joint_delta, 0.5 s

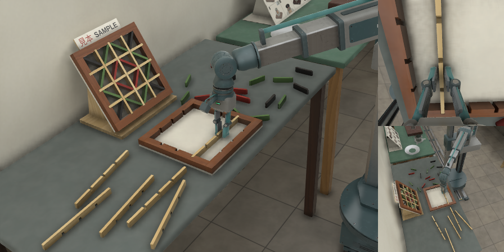R joints 42 81 91 115 5 -76 -44, 565 -444 24, 13 0 -99, 1 -100 0, 16. Torso joints 646. Camera 1592 309 910, -63 -54 -56, -61 79 -9

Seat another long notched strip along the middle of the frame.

R498520499499498479504508
